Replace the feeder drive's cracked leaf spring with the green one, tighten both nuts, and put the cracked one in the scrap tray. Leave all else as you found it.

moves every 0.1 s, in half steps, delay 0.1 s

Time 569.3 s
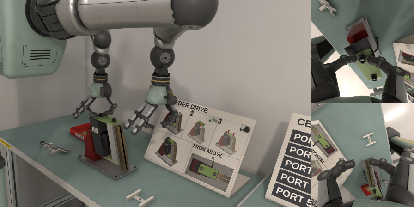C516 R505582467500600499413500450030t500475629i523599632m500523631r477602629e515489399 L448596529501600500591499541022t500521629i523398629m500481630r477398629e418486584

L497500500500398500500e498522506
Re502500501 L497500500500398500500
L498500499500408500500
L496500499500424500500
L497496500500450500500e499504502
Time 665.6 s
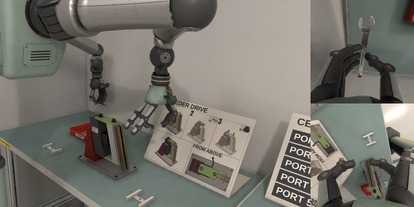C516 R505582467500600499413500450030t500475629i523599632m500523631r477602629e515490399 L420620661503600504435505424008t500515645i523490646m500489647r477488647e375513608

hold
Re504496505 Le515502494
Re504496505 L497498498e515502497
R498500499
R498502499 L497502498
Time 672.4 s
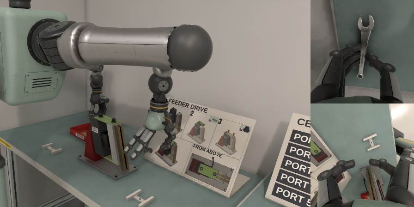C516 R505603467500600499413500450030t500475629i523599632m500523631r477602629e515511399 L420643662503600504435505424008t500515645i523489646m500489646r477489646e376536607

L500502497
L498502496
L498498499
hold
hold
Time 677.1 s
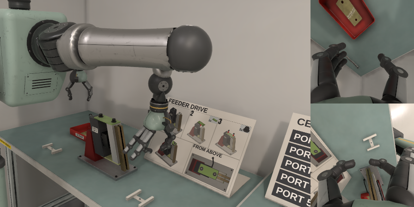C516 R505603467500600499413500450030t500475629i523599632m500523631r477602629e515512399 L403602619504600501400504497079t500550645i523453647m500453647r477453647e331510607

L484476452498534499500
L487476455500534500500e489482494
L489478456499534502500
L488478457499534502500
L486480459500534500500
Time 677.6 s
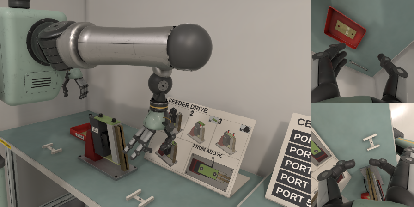C516 R505603467500600499413500450030t500475629i523599632m500523631r477602629e516511399 L400595606504600499404504529079t500550645i523453647m500453647r477453647e326507605

L487484465500528500500e494488495
L491488473500522500500
L496492482500514500500e503486500
L497494490497508500500
hold
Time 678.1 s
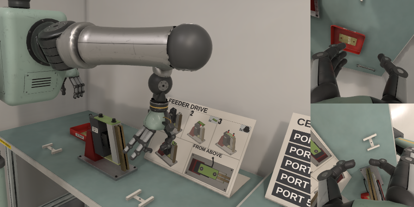C516 R505603467500600499413500450030t500475629i523599632m500523631r477602629e516511399 L398592599504600498413504549079t500550645i523453647m500453647r477453647e324504604

L497500498500502500500
hold
hold
L498498499
hold
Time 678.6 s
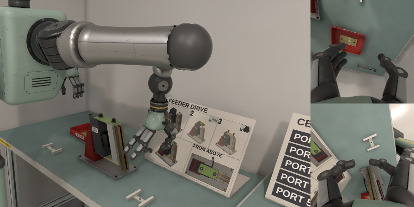C516 R505603467500600499413500450030t500475629i523599632m500523631r477602629e516511399 L398592599504600498414505550079t500550645i523453647m500453647r477453647e324504604

hold
hold
hold
hold
hold
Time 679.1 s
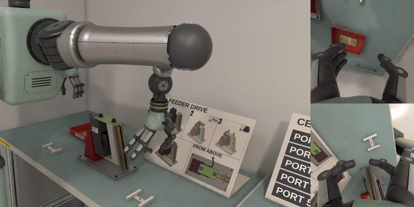C516 R505603467500600499413500450030t500475629i523599632m500523631r477602629e516511399 L398592599504600498413505550079t500550645i523453647m500453647r477453647e324504604

done
